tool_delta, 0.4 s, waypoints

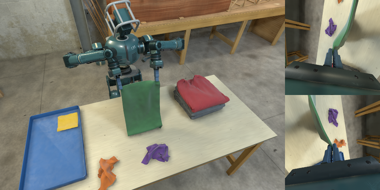R -134 700 781, 23 88 -42, 28 -47 -84, 4. L 92 699 857, 7 87 -48, -28 48 83, 5. Base. Camera 1938, 0 70 71, 100 0 0

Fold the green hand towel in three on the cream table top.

R500451501506500501502 L500548501493500499502 B500500500
